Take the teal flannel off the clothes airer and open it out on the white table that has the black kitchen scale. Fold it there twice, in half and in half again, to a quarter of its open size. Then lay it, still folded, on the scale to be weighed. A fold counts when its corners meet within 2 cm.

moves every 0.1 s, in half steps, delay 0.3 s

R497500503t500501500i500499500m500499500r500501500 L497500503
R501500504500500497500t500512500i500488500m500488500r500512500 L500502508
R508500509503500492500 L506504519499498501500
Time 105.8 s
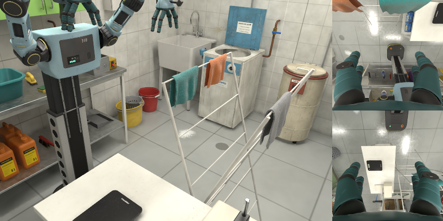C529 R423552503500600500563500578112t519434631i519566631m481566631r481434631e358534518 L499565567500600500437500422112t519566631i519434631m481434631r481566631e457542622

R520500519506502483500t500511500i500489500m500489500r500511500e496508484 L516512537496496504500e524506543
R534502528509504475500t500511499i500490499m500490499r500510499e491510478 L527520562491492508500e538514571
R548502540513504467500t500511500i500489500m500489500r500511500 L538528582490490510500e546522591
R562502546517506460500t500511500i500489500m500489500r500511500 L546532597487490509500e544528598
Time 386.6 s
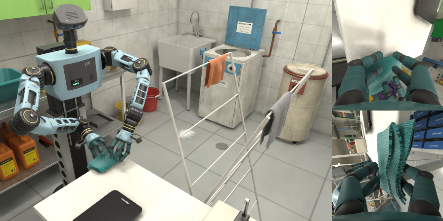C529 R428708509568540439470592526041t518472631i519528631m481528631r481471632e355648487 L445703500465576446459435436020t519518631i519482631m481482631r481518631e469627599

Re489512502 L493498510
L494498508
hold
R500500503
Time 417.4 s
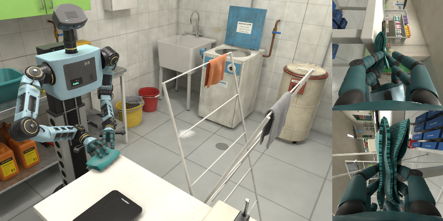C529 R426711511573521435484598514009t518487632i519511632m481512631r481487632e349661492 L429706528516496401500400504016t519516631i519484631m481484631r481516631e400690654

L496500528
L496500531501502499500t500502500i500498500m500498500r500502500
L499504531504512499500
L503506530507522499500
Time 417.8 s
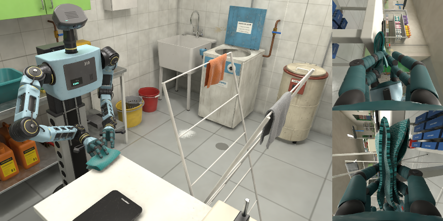C529 R426711511573521435484598514009t518487632i519511632m481512631r481487632e349661492 L429705530516496401500400504016t519516631i519484631m481484631r481516631e400689656

L507508529511532500500
L512510527514536498500
L515512527517540498500
L516514529517544498500
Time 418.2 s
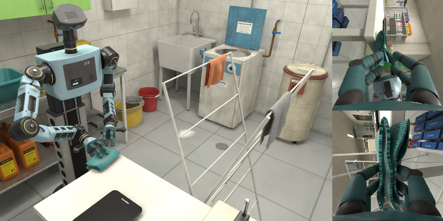C529 R426711511573521435484598514009t518487632i519511632m481512631r481487632e349661492 L428706535511498401499400502019t519518631i519483631m481482631r481518631e405689662

L516514529517544498500e674440502
L516514529517544498500e655434493
L515512525517536498500e618442489
L512510519513528499500e578456487
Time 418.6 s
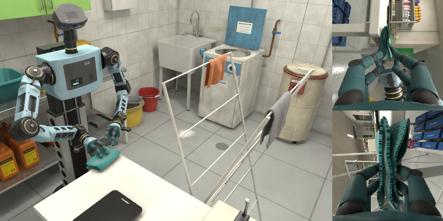C529 R426711511573521435484598514009t518487632i519511632m481512631r481487632e349661492 L430708539489507401498400493020t519518631i519482631m481482631r481518631e432686668

L505506512
L503502506503510500500
L500500503501504499500
hold
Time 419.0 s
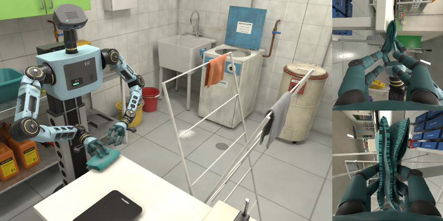C529 R426711511573521435484598514009t518487632i519511632m481512631r481487632e349661492 L432710543469516406495401485020t519518631i519482631m481482631r481518631e453676667

hold
hold
hold
hold
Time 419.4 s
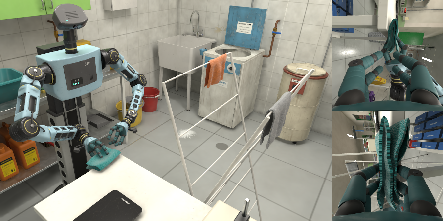C529 R426711511573521435484598514009t518487632i519511632m481512631r481487632e349661492 L432711544465517408494401484020t519518631i519482631m481482631r481518631e456675666

hold
L497498500
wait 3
R499494501
R499486501
R499472499
R499460493r500519491
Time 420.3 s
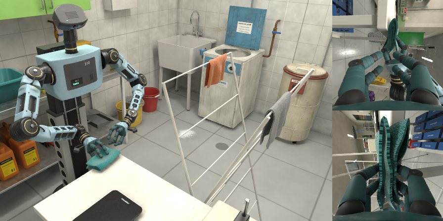C529 R426711511573521435484598514009t518487632i519511632m481512631r481487632e349661492 L432711544465517408494402484020t519518631i519482631m481482631r481518631e456675666

R496452481
R497448467
R498448445m500482492
R501450425501502499500
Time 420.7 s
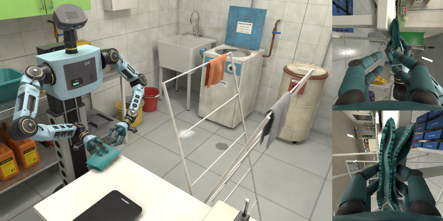C529 R426706510573521435484598514009t518487632i519511632m481511631r481487632e347658490 L432711544465517408494401484020t519518631i519482631m481482631r481518631e456675666

R502456405
R504462395501504501500e447438478
R506470388501504501500e452442484
R509478389501504501500
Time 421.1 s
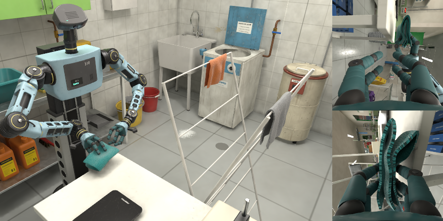C529 R426698501573522435484598515009t518487632i519511632m481511631r481487632e342652487 L432711544465517408494401484020t519518631i519482631m481482631r481518631e456675666

R510484382503504503500
R512490377503506503500
R512492374503506503500
R513494376503506503500
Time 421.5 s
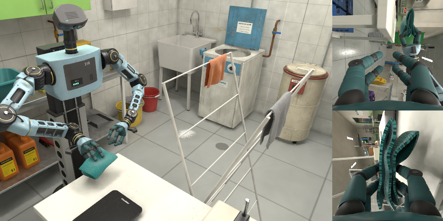C529 R427694483571523434483597516009t518487632i519511632m481511631r481487632e334642484 L432711543465517408494402484020t519518631i519482631m481482631r481518631e456675666

R516498382504504504500
R517502392505504506500
R518508407508504506500
R518510426510504507500
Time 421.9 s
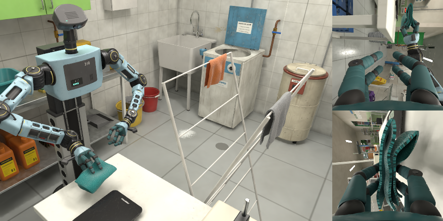C529 R430693461569525432482597518009t518487632i519511632m481511631r481487632e330638484 L432711543465517408494402484020t519518631i519482631m481482631r481518631e456675666

R515510448507504507500
R511510468505502506500
R506506483
hold
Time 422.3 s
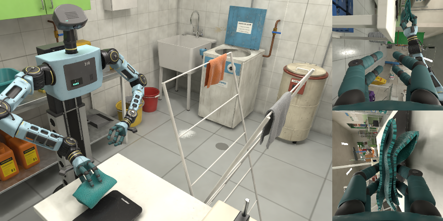C529 R433694446566531432479595523009t518487632i519511632m481512631r481487632e331636483 L432711543465517408494402484020t519518631i519482631m481482631r481518631e456675666

hold
hold
R497500497
R496502493e504494499
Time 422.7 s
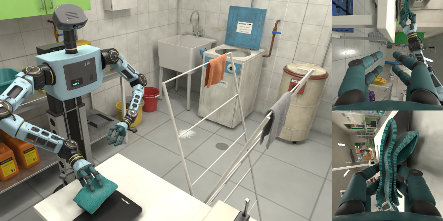C529 R434696442565533432477594524009t518487632i519512632m481512631r481487632e333636483 L432711543465517408494402484020t519518631i519482631m481482631r481518631e456675666

R493506487501502501500
R494508484
R496514490
R497518497503500503500
R500520508
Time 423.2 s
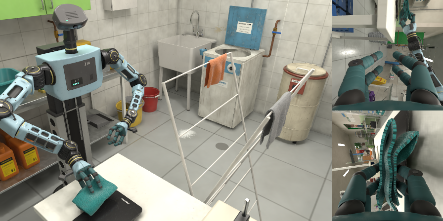C529 R433697440565534432477594525009t518487632i519512632m481512631r481487632e334636483 L432711543465517408494402484020t519518631i519482631m481482631r481518631e456675666

R501520513504500504500
R502520517505500506500
R504518516505500506500
R504516516505500506500
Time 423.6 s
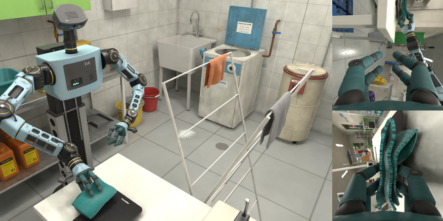C529 R433700440564536432476593526009t518487632i519512632m481512631r481487632e335636483 L432711543465517408494402484020t519518631i519482631m481482631r481518631e456675666

R502514511507500505500
R501510510
hold
R500502506501500501500
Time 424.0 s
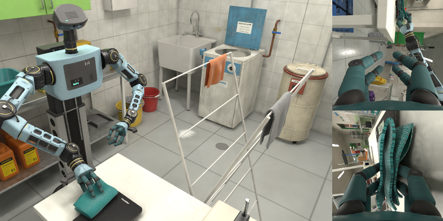C529 R434703443563540433472591529009t518487632i519512632m481512632r481487632e337637483 L432711543465517408494402484020t519518631i519482631m481482631r481518631e456675666

hold
R500498503
hold
hold
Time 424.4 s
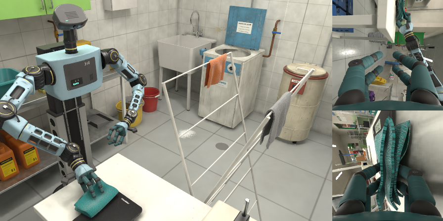C529 R434704443562542434471591531009t518487632i519512632m481512632r481487631e337637483 L432711543465517408494402484020t519518631i519482631m481482631r481518631e456675666

Rt500513495i500482492m500483493r500517493
R499498501503500503500t500507497i500490495m500491496r500509496
R500498500511500512500t500501499i500499498m500499499r500501499
R501498499522500521500t500497499i500503499m500503499r500497499
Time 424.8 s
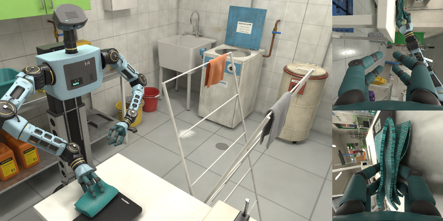C529 R434704443562542434471591531009t518487632i519512632m481512632r481487631e337637483 L432711543465517408494402484020t519518631i519482631m481482631r481518631e456675666

R503500497529500528500i500502499m500503499
R503500497533500530500t501496500i500502499m500503499r500496500
R503500497531500528500t501497500i500502498m500502499r500497500
R503498497529500525500t501495500i500503498m500504499r500495500
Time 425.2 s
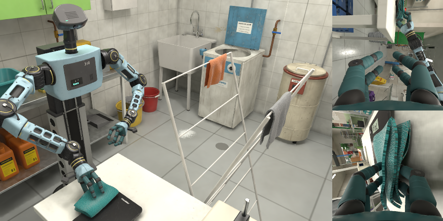C529 R434705443559551437465586537015t518485631i519516632m481516632r481485631e337635482 L432711543465517408494402484020t519518631i519482631m481482631r481518631e456675666

R504500496526500525500t500495500i500503499r500496500
R504500496525500524500t500494500i500504499m500504499r500494500
R504500496522500521500i500504500m500502500r500495500
R503500497519500518500t500495500m500503501r500494500
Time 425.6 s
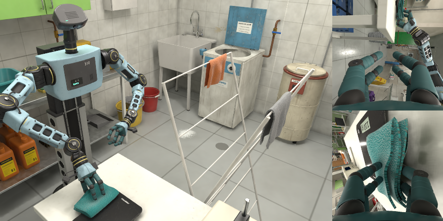C529 R434705442550569448453572550023t519480631i519520631m481520631r481481631e341629481 L432711543465517408494402484020t519518631i519482631m481482631r481518631e456675666

R503500497516500515500t500496500i500502501r500495500
R504500499515500513500
Rt500502500i500497500m500495499r500504500
Rt500509498i500489497m500488496r500513497
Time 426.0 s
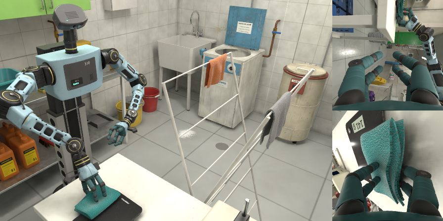C529 R435706442541580457445560558033t519474631i519523630m481523631r481475631e347625481 L432711543465517408494402484020t519518631i519482631m481482631r481518631e456675666

Rt500515496i500480493m500479492r500522493
Rt500516495i500480492m500479492r500524492
Rt500509498i500490497m500489497r500515496
Rt500505499i500498500m500497500r500510498
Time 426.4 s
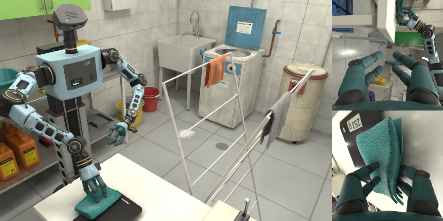C529 R436706441538584461442554561021t519479630i519516629m481515629r481479630e350624482 L432711543465517408494402484020t519518631i519482631m481482631r481518631e456675666

Rt500503500i500502502m500501501r500507499
Rt500502500i500503502m500502501r500505499
Ri500503501m500502501r500504499
Rt500501501i500502501m500502501r500502500
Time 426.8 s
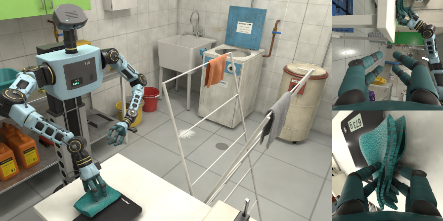C529 R436705441538584461442554561015t519481630i519512628m481511628r481481630e350624482 L432711544465517408494402484020t519518631i519482631m481482631r481518631e456675666

Rt500500501i500501501m500501501
Ri500501501m500501501r500501501
Rr500501500
hold
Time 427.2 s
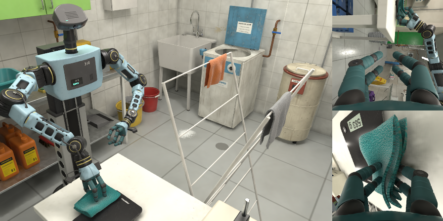C529 R436705441538584461442554561020t519481630i519518630m481516630r481481630e350624482 L432711544465517408494402484020t519518631i519482631m481482631r481518631e456675666

Rr500501500
R499502501497500500500t500498501i500501500m500501500r500499501
R497500503494500497500t500492501i500507500m500507500r500493501
R499498501497500497500t500487501i500513500m500514500r500487501
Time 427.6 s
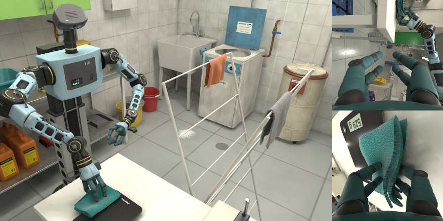C529 R436705441538584461442554561022t519481630i519519631m481518631r481481630e350624482 L432711544465517408494402484020t519518631i519482631m481482631r481518631e456675666

R499498499501500501500t500487500i500513500m500515500r500487500
R503498497505500506500t500490500r500488500
R504498496508500509500r500492500
R506498495511502509500t500499500r500497500
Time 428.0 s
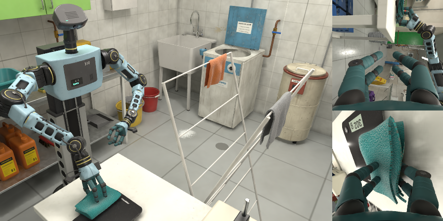C529 R435705441538583460443555561043t519470631i519529631m481528631r481471631e349624482 L432711543465517408494402484020t519518631i519482631m481482631r481518631e456675666

R506498495512502510500r500501500
R506498497511500509500
hold
hold
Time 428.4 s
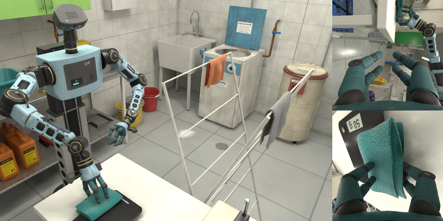C529 R436706440534587464441550563052t519465631i519533631m481534631r481464631e351624482 L432711543465517408494402484020t519518631i519482631m481482631r481518631e456675666

hold
Rt499500500
hold
hold
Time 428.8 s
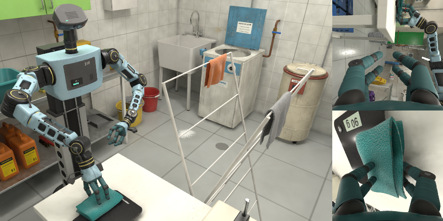C529 R437705440532589467439545565052t519466631i519533631m481534631r481466631e354624482 L432711543465517408494402484020t519518631i519482631m481482631r481518631e456675666

R500498503501500501500
R500500503503500503500
R500500503504500504500
R499500501504500504500t500498500i500503500m500502500r500499500
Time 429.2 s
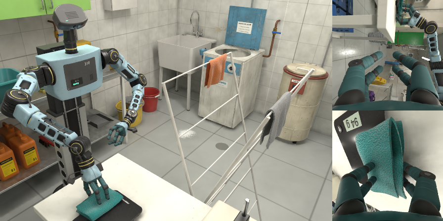C529 R437705440532589467439545565052t518466631i519533631m481534631r481466631e354624482 L432711543465517408494402484020t519518631i519482631m481482631r481518631e456675666

R500498500504500504500r500498500
R504498499505500506500t501496499i500505500m500504500r500496499
R506498497505500506500t501496499i500503500r500495499
R507500496507500507500t501494500i500505500m500505500r500493500
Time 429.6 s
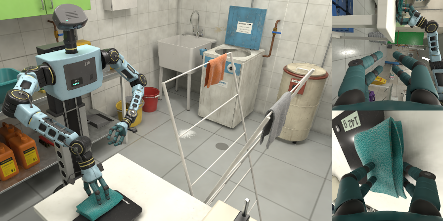C529 R437706440530590469438543566053t518465631i519535631m481535631r481465631e355624482 L432711543465517408494402484020t519518631i519482631m481482631r481518631e456675666

R506498497505500506500t500494500r500494500
R506498497505500506500t500493500i500505500m500505500r500493500
R506498497505500506500t500494500r500494500
R506500497507500505500t500494500i500505500m500505500r500493500
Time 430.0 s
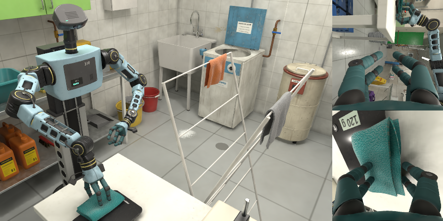C529 R438706439526593473436537568065t519459631i519540631m481539631r481459631e359625483 L432711543465517408494402484020t519518631i519482631m481482631r481518631e456675666

R506498497504500504500t500495500
R506498497504500504500t499495500i500505500m500505500r500494500
R506498497504500504500t499496500
R506498497504500504500t500496500i500505500m500505500r500494500
